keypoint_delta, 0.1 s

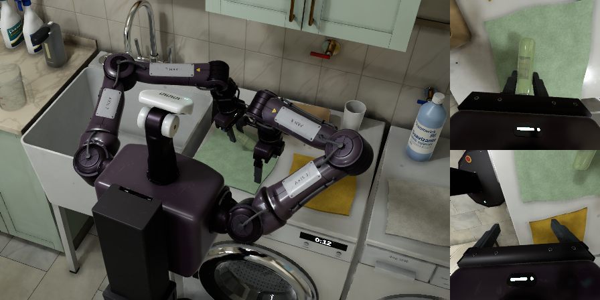R 144 1220 1159, 0 100 0, 46 0 89, 110. L 58 1279 1362, 23 97 4, -62 17 -77, 31. Base. Camera 1361, 1 70 71, 100 -1 0

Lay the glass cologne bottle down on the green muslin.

R500500500500500500500500500 L497508497514495485500502478 B500500500
